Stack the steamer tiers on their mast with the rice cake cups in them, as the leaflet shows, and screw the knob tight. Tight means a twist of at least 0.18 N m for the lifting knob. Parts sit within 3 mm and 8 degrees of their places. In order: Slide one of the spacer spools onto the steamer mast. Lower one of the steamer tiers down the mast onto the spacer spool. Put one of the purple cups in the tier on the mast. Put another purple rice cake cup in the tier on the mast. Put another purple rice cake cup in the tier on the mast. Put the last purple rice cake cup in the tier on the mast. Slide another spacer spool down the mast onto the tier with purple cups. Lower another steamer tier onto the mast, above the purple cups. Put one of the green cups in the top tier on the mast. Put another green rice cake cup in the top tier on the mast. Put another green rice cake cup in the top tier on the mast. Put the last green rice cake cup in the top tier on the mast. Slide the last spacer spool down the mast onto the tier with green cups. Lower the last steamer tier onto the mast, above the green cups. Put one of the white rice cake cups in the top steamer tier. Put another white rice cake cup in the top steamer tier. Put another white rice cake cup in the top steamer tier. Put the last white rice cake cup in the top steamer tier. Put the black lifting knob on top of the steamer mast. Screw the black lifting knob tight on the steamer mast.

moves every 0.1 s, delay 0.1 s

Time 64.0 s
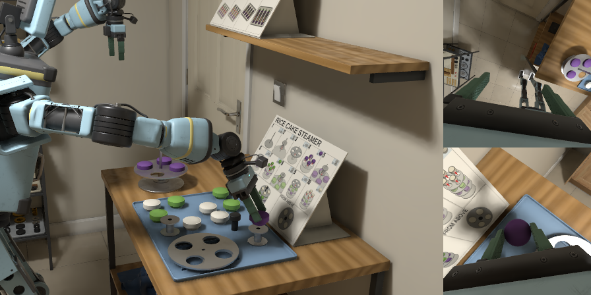C519 R529665579549586487474500403054e437596551 L397589773500600500548500412110e329569779

R463496544500494500500
R463497543500493500500
R463498543500493501500e501494502
R463499543500494501500e504493507
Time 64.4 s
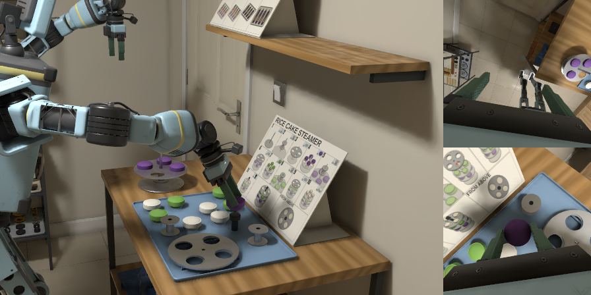C519 R511662600550586492485500401054e435593548 L397589773500600500548500412110e329569779

R463500543500494500500e506495510
R464499543500493500500e507494513
R463501542500493501500
R463499543500494501500
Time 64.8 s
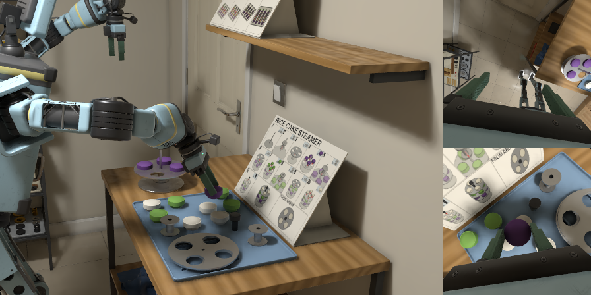C519 R495662619550586497495500400054e438591554 L397589773500600500548500412110e329569779

R463501543500494501500
R464499544500493500500e513495529
R464499543500493500500e513494533
R463499542500494500500e512494535
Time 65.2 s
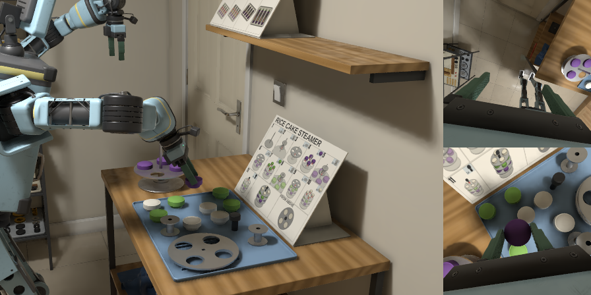C519 R481662635550587501503500400054e442590562 L397589773500600500548500412110e329569779

R463498543500494500500e511494538
R463498543500494500500e510495540
R464499542500494500500e508497543
R467499540500494500500e505498542
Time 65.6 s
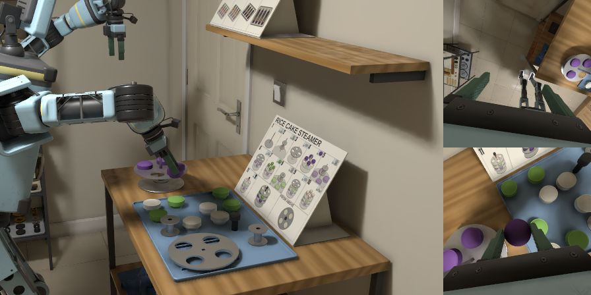C519 R463661656550587506513500401054e448587583 L397590773500600500548500412110e329570779

R471501535500495500500e503499538
R479505524e502502528
R487509514500498501500e501505518
R494505507
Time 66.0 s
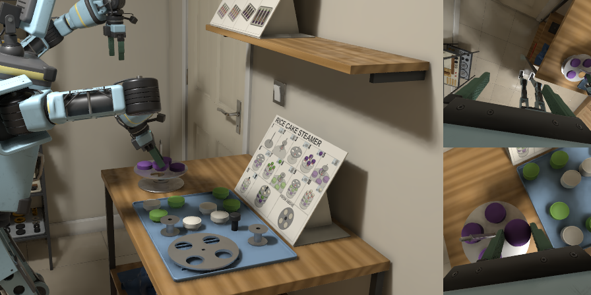C519 R451663669549587509519499402054e449588596 L397590773500600500548500412110e329569779

hold
hold
hold
hold
R499507500
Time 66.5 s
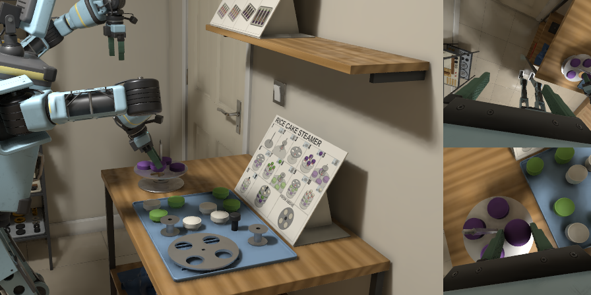C519 R450664670549587509520500402054e449588597 L397589773500600500548500412110e329569779

R497513499501500500500
R498515499
R499513499
R500508500
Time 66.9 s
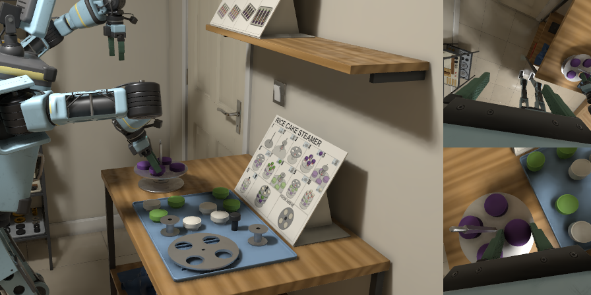C519 R450668670549587510520501402054e449591597 L397590773500600500548500412110e329569779

R500502500
hold
hold
R500501500500500500515
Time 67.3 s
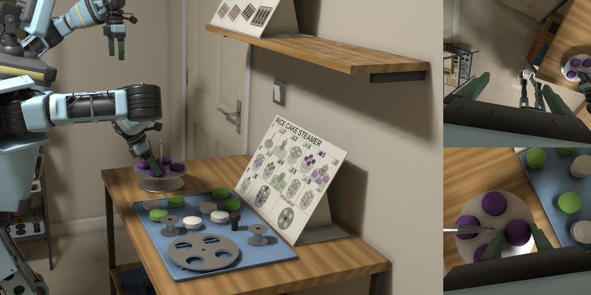C519 R450670670549587510520501402054e449592597 L397589773500600500548500412110e329569779

hold
hold
hold
R500494500
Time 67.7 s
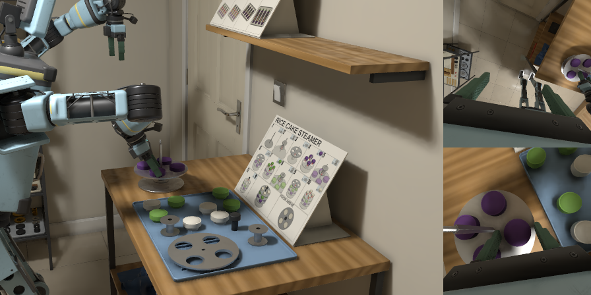C519 R450670670549587510520501402069e449593597 L397589773500600500548500412110e329569779

R500485500
R503481493500497500500
R508483480500491500505e497486468
R512490470500486500500e495490451
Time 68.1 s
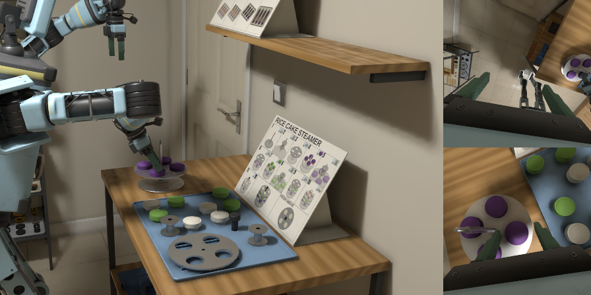C519 R451664668548587512523500403070e449590594 L397590773500600500548500412110e329569779

R514498464500483500497e491498442
R515502462500482501500e486503439
R514503462499482501500e482506439
R513502463500482500500e477508441
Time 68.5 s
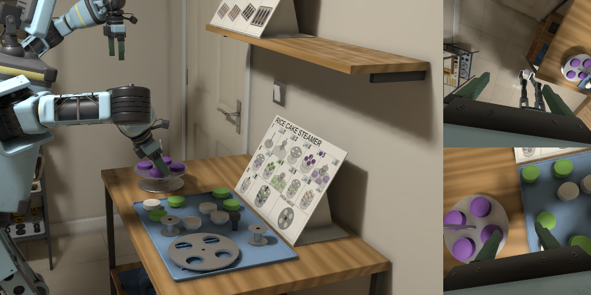C519 R457663652543587523547500412071e445588571 L397590773500600500548500412110e329570779

R511502464501481500500e472514443
R509503463501481499500e467519444
R507503461500481499500e463521447
R507503460501481499500e460521454
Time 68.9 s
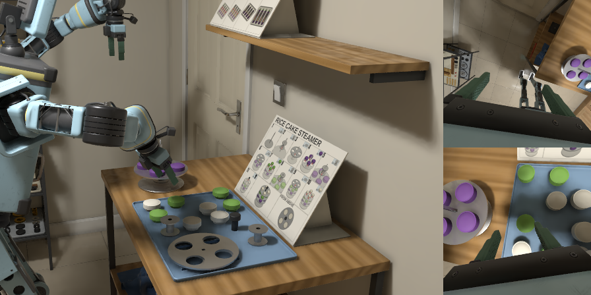C519 R462664634535586537572500431071e429596540 L397589773500600500548500412110e329569779

R506504460501481499500
R505502460501481499500
R504503460501481499500
R505503459502481499500
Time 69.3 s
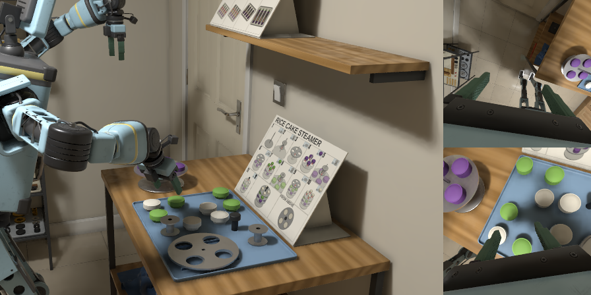C519 R464665618526585545586500450071e416601528 L397589773500600500548500412110e329569779

R505504459502481499500
R505504460501482499500
R505504463501483500500e484508494
R504506471501487500500
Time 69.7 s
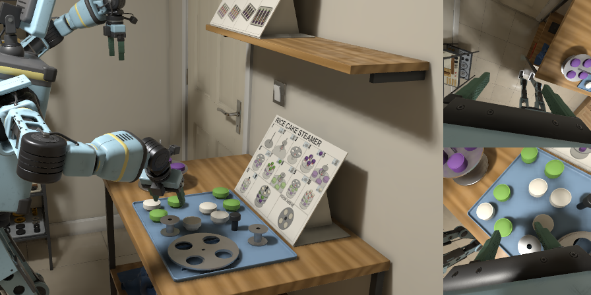C519 R467667598512584553597500477071e402606520 L397589773500600500548500412110e329569779

R503509481500491500500
R502509489499495500500
R501504496
hold
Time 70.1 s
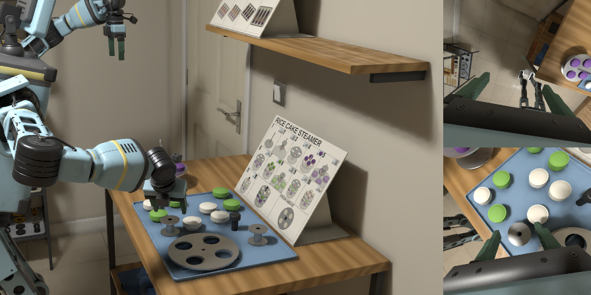C519 R468670593508584554599500485071e402607519 L397589773500600500548500412110e329569779

hold
hold
hold
R500509500
R500518500
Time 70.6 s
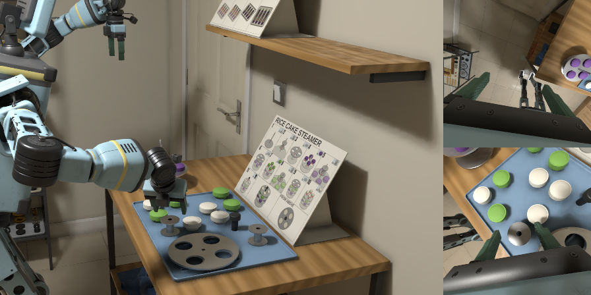C519 R467671593508584554599500485071e402607520 L397589773500600500548500412110e329569779

R500521499
R500518499
R500511500
R500504500
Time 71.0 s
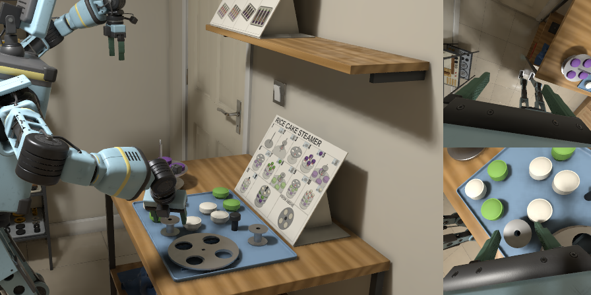C519 R468679593508584554599500485071e404606521 L397589773500600500548500412110e329569779

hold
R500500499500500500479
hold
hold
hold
